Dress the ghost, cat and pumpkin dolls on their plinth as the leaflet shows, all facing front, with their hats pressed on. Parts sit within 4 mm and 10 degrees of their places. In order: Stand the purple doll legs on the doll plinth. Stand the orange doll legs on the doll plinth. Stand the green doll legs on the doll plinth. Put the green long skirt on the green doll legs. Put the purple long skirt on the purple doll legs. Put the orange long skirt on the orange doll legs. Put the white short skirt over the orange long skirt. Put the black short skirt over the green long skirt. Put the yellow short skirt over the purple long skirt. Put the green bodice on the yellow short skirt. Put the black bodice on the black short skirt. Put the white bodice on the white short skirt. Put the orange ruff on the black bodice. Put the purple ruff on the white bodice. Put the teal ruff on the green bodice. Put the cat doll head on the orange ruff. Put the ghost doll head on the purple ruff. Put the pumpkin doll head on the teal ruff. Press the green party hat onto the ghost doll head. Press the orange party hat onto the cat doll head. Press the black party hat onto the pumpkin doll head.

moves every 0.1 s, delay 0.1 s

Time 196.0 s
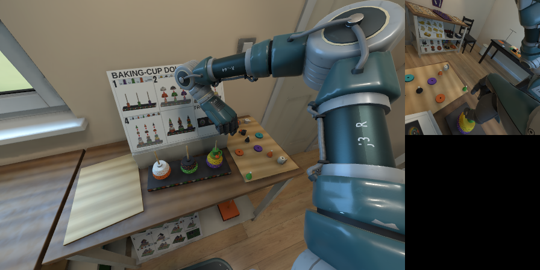C544 R521583343519598511572494431021t515521625i515572625m507543574r490540566l478539560e556515311 E486543

hold
hold
hold
hold
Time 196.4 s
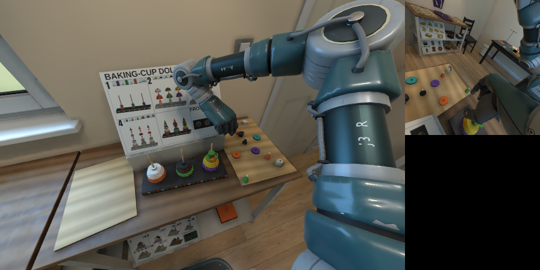C544 R520582342519597511572494431021t515521625i515572625m507543574r490540566l478539560e556514312 E486543

hold
hold
hold
R500499499500502500500
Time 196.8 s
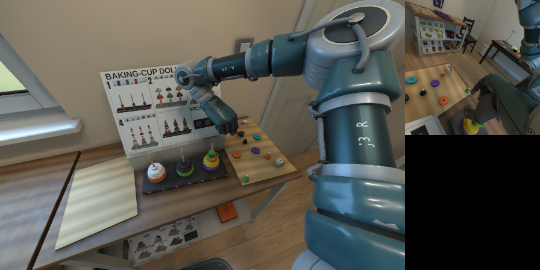C544 R521582342519598511572494431021t515521625i515572625m507543574r490540566l478539560e556514311 E486543

R502499501500505500500
R505500502500510499500
R508500504501514499500
R510500505501517499500
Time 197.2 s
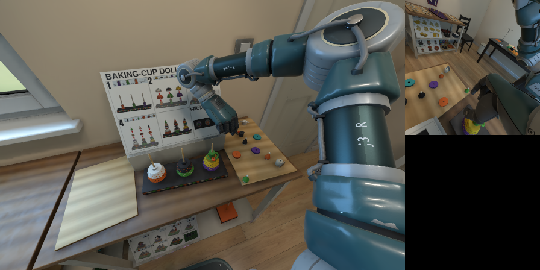C544 R522582343520597509567493426021t515521625i515572625m507543574r490540566l478539560e556515312 E486543

R510499505501519499500
R510499504500519499500e504504501
R510500505500519500500e503503501
R510499505501519500500e504503501
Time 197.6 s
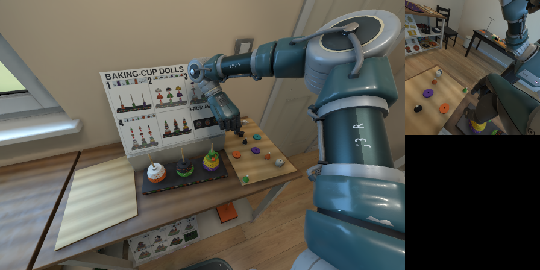C544 R527582345523597504544493411021t515521625i515572625m507543574r490540566l478539560e558517312 E486543

R510499505501519499500e505504501
R510499505501519499500e505505501
R510501505500519499500
R510502506500519500500
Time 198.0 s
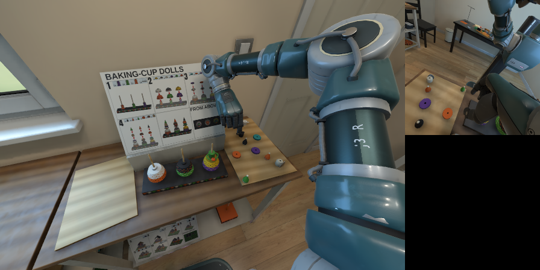C544 R531582348525597498517494402021t515521625i515572625m507543574r490540566l478539560e560518312 E486543

R509503508500519500500
R509502509500519500500
R509503509500519500500
R509503508501519500500
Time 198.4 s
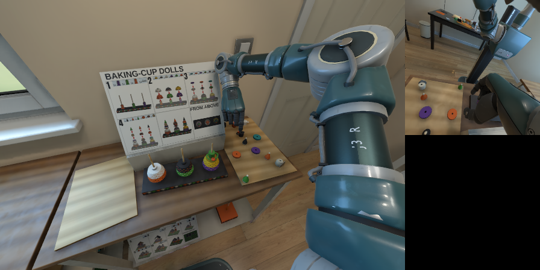C544 R536583351523597491489493401021t515521625i515572625m507543574r490540566l478539560e563522313 E486543

R509503508501519499500e511516503
R509503508500519500500e512518504
R510504509500519500500e512519503
R510504509501518500500e511517502
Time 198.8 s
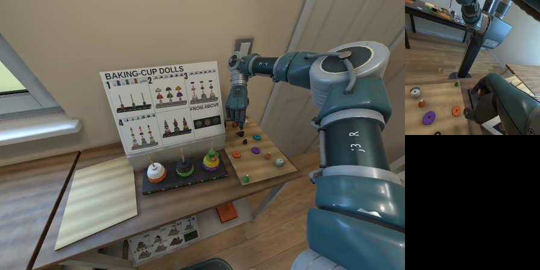C544 R540585355520597485461494408021t515521625i515572625m507543574r490540566l478539560e567527314 E486543

R509504509500518500500
R508505510500519500500
R507507511501519500500e508516502
R507508511501519500500e509516501
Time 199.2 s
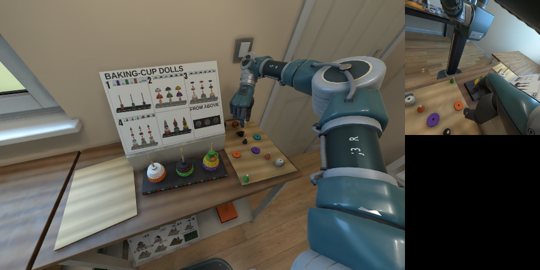C544 R543587360515597480437493422021t515521625i515572625m507543574r490540566l478539560e571533315 E486543

R508508510500519500500
R507507510500519500500
R506507511501519500500
R506507512501519500500
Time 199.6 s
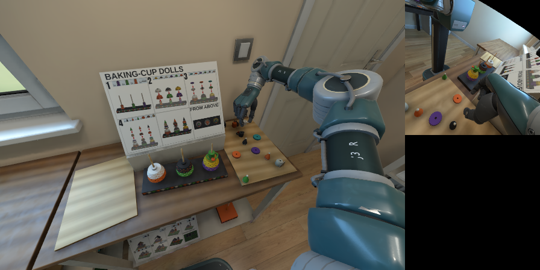C544 R547591365509597476418493443021t515521625i515572625m507543574r490540566l478539560e575538315 E486543

R507507512500519500500e506514500
R507508511500519500500e507514499
R506510511500519500500e507511498
R505510511500519500500
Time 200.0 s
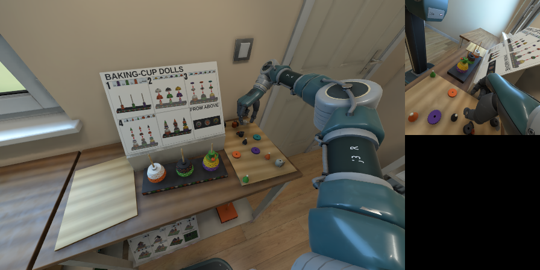C544 R549594371502597475405493469021t515521625i515572625m507543574r490540566l478539560e578542314 E486543

R503511510500519500500
R503513510500519499500
R502513510500519499500
R502513510500519500500
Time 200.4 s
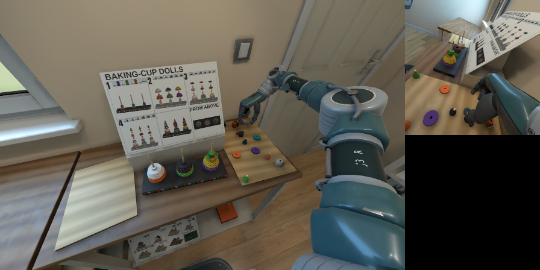C544 R551600376495596474400494497021t515521625i515572625m507543574r490540566l478539560e582545312 E486543

R503513510500519500500e511511495
R503514510500519500500
R502514509501519500500
R501514506501517500500
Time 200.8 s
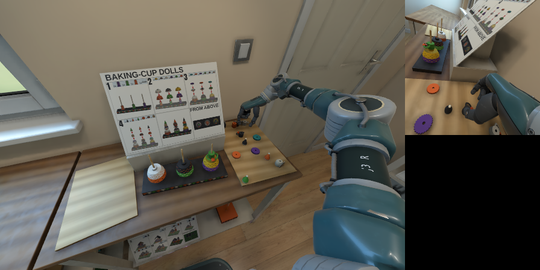C544 R552606381488596476403494525021t515521625i515572625m507543574r490540566l478539560e586549310 E486543

R501515503501516500500
R500516501500514500500
R500516500500512500500
R500515500501509500500
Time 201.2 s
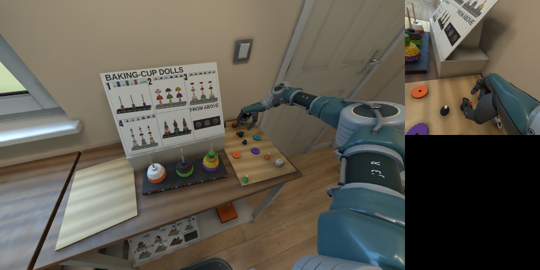C544 R553613384483596479412494547021t515521625i515572625m507543574r490540566l478539560e592550306 E486543

R501513499501507500500
R500510498
R499507498500502500500
R499503499
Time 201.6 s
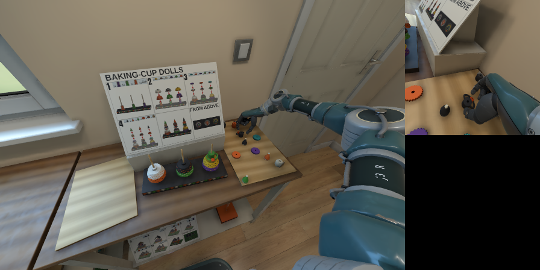C544 R553619384481596481417494556021t515521625i515572625m507543574r490540566l478539560e594552304 E486543

hold
hold
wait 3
R499498498
hold
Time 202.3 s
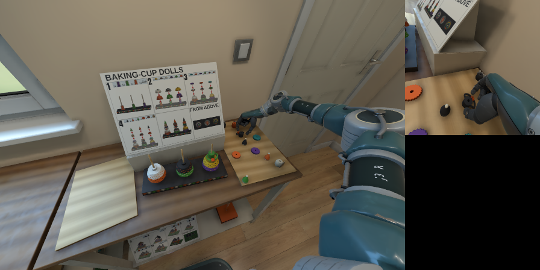C544 R553620384480596482418494556021t515521625i515572625m507543574r490540566l478539560e595553304 E486543

hold
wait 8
R499502498
R498504498
R498506499
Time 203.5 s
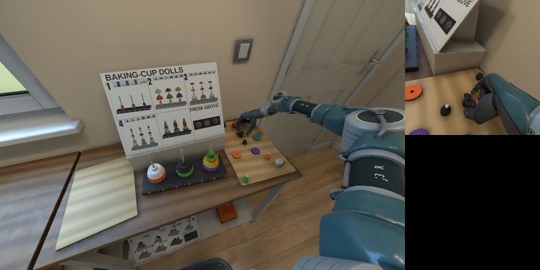C544 R553621384480596482418494556021t515521625i515572625m507543574r490540566l478539560e595553304 E486543

R498506499
R498506499
R499504499
hold
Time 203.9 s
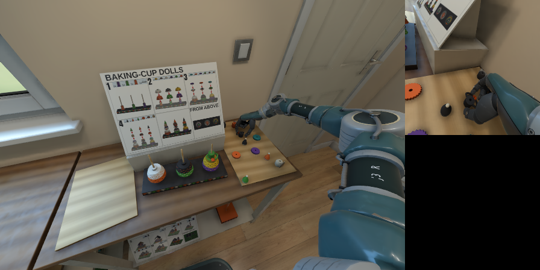C544 R552624384480596482418494556021t515521625i515572625m507543574r490540566l478539560e594554304 E486543

hold
Rt500504500i500497500
Rt500506500i500495500
Rt500506500i500495500
Rt500505500i500495500
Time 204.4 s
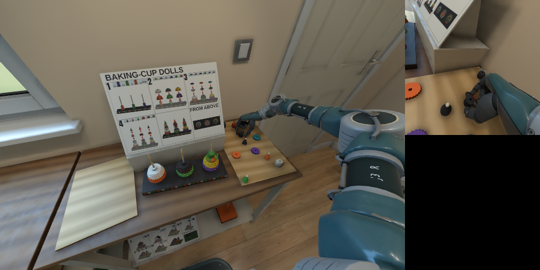C544 R552624384480596482418494556017t515525625i515570625m507543574r490540566l478539560e594554305 E486543

Rt500505500i500495500
Rt500505500i500495500
Rt500503499i500497499
Rt501506498i501494498m500500498r500500497l501500498
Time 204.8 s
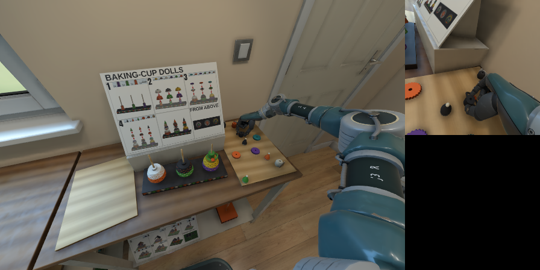C544 R552624384480596482418494556011t515529625i515566626m507543574r490540566l478539560e594554305 E486543

Rm500500497
Rt501508498i501493499m500500497r500500497l501500497
Rm500500497r500500497
Rm500500497r500500497l500500498
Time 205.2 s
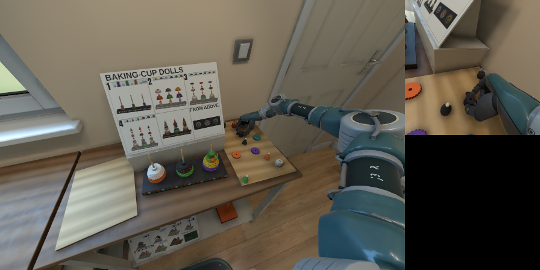C544 R552624384480596482418494556010t515529624i515565625m507543571r490540563l479539557e594554305 E486543

hold
Rt500507498m500501498r500501498l500501498
hold
hold
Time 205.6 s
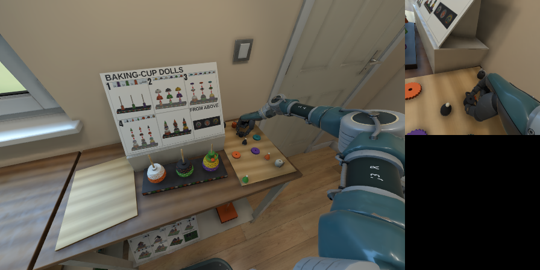C544 R552624384480596482418494556010t515530624i515565626m507544567r490541560l479540554e594554305 E486543

R499493498500498500500
R499485498500496500500
R498476497501492500500
R498471495501487500500
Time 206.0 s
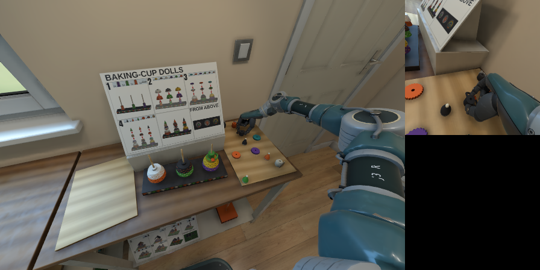C544 R552620384481596481415494553010t515529624i515565626m507544567r490541560l479541554e594553305 E486543

R498472493500484500500
R497477491500482500500
R497480489500480500500
R497480488500480500500
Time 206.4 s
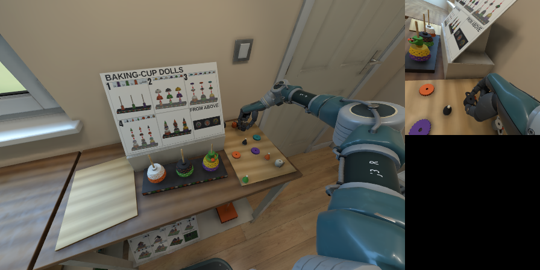C544 R552609381486597478405493531010t515530624i515565626m507544567r490541560l479541554e591550307 E486543

R497480488500480500500
R497480487500480501500
R495482485500480501500
R493484483500480500500
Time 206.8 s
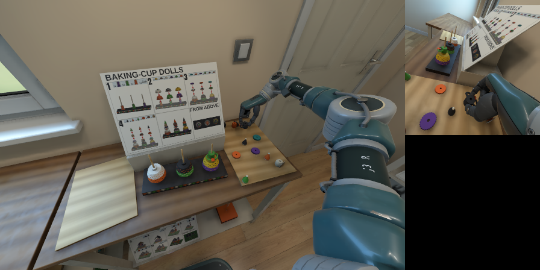C544 R551601376492597475400492501010t515530624i515565626m507544567r490541560l479541554e586548310 E486543

R491485481500480500500e490491505
R490485480499481500500
R491485480499481500500
R491486480500480500500
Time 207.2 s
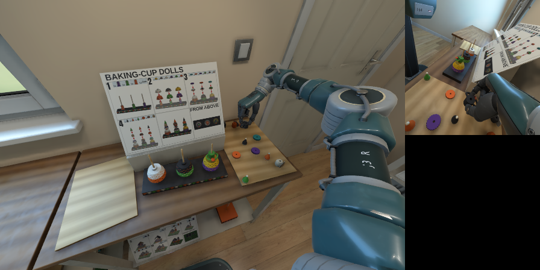C544 R548595368499596474404492473010t515530624i515565626m507544567r490541560l479541554e583544312 E486543

R491486480500480501500
R491486479500481500500
R491486480499481500500
R490486480499480500500
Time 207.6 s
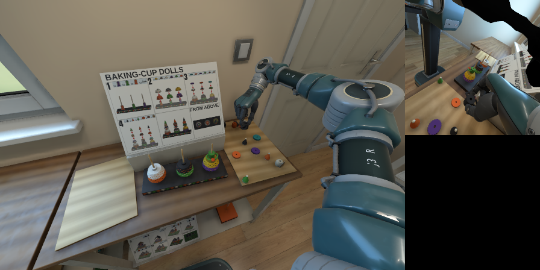C544 R545589360506597475416492446010t515530624i515565626m507544567r490541560l479541554e582541311 E486543

R487488482500480501500t502506499m500500499r500501499
R485490484500481501500
R483491484499481500500
R482492485499480500500e483487504
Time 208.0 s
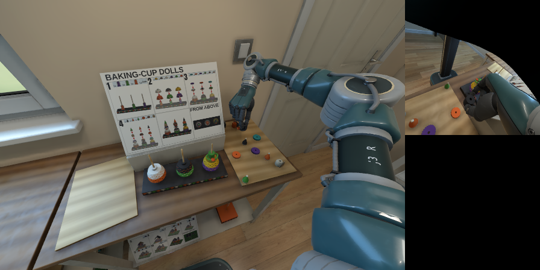C544 R540585354512597478435491424011t516529625i515565626m507544566r490542559l479541554e580538312 E486543

R481492485499480500500e480478503
R481491484500481500500e480476501
R481491483500481501500e480476500
R482491483499481501500t500507499e479478499
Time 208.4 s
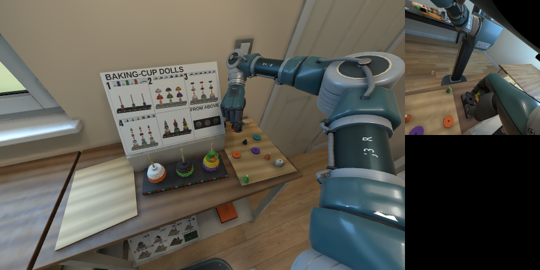C544 R533581347518597482460490409011t516529625i515565626m507544566r490542559l479541554e573529313 E486543

R481491485499480500500e477479500
R479493485500480500500e475482500
R477495486500481500500e475485500
R476497487499481500500e474489502
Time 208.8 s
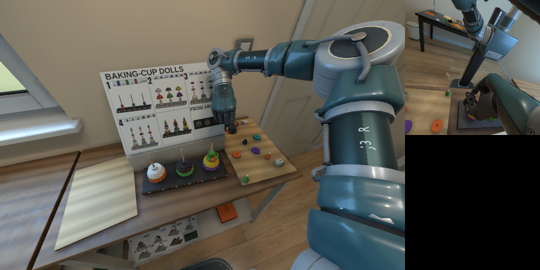C544 R524577342522597487489489401010t515529625i515565626m507544566r490542559l479541554e564520312 E486543

R475498488499480500500e473490502
R474498487499480500500e473491501
R474498487500481501500e474491500
R475498487500481501500e475492499
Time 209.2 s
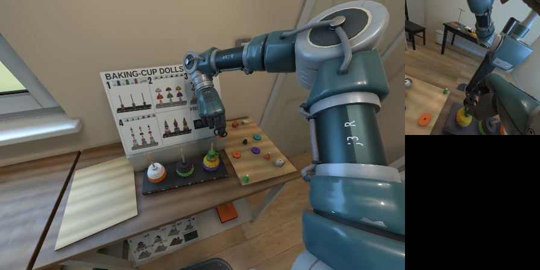C544 R514577337525596493518488402010t515529625i515565626m507544566r490542559l479541554e553515312 E486543

R475499488499481500500e474494499
R473500488499481500500e472496499
R469502489500481500500
R468503489500482500500
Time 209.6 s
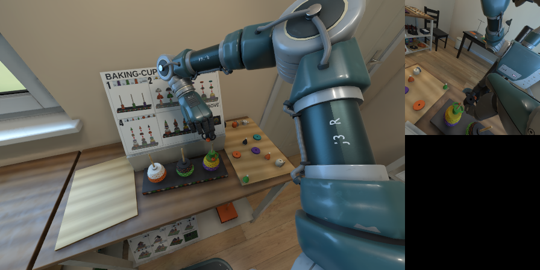C544 R503577333526597499545487411010t515529625i515565626m507544566r490542559l479541554e541511312 E486543

R468504490499484500500
R470504491500486500500e470501498
R471505491500489500500e471501497
R473506491500491500500
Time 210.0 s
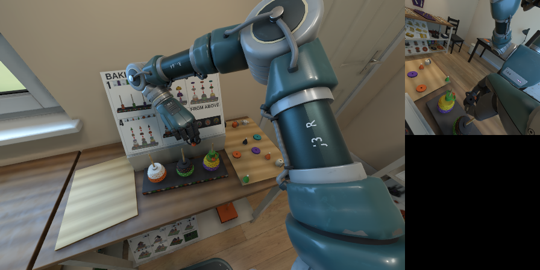C544 R490579329526597505564487424010t515529625i515565626m507544566r490542559l479541554e529512311 E486543

R477507492500494500500
R483506494500496501500
R490505496
R496505497t499507498i501493498
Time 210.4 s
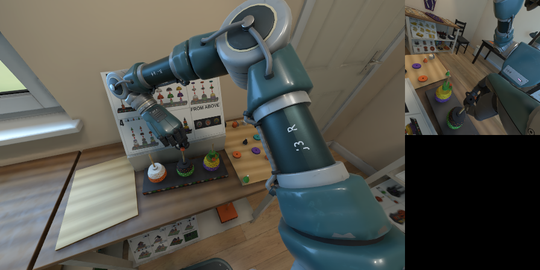C544 R482582327525597507570487430010t515529625i515565626m507544566r490542559l479541554e520514311 E486543

R499504498
hold
hold
hold
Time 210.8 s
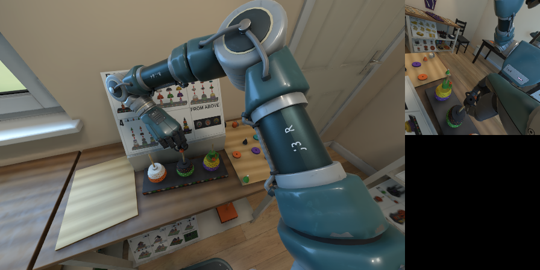C544 R481583326525597507570487430010t514529625i515564625m507544566r490542559l479541554e519515311 E486543

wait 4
Rt502507498
hold
hold
hold
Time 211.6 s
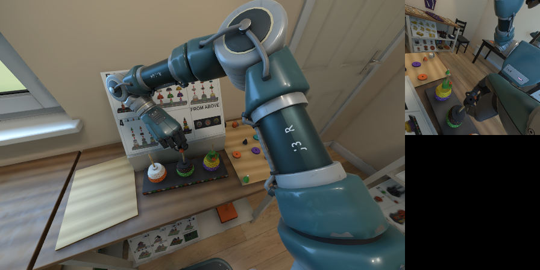C544 R481583326524597507570487430010t515529624i516564625m507544566r490542559l479541554e519515311 E486543

hold
hold
R500500499
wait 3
R500500499
R501501498
R502501498501499500500
R502500498
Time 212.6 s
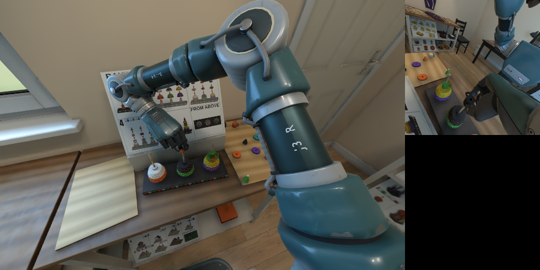C544 R482583326524597507570487430011t515529624i516564625m507544566r490542559l479541554e520515311 E486543

hold
hold
R499500499
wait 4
R499500498
R498500497
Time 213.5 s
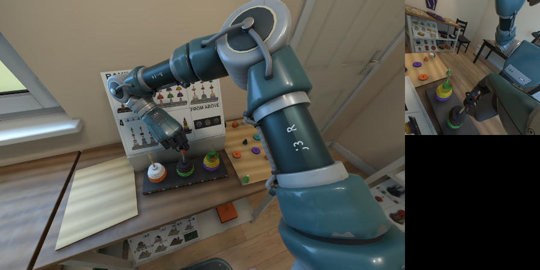C544 R482584326524597508570488430011t515529624i516564625m507544566r490542559l479541554e520514311 E486543

R498502497
R499504498
R500506499
R500506499
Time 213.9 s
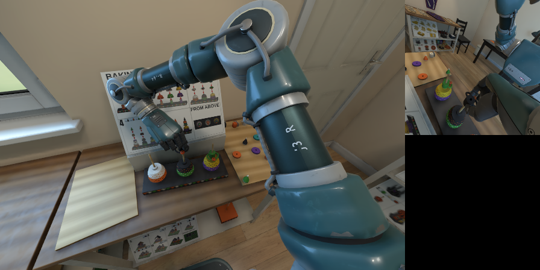C544 R482585326524597508571488430011t515529624i516564625m507544566r490542559l479541554e520515311 E486543

R500506499
R500506499
R499506499
R499506499
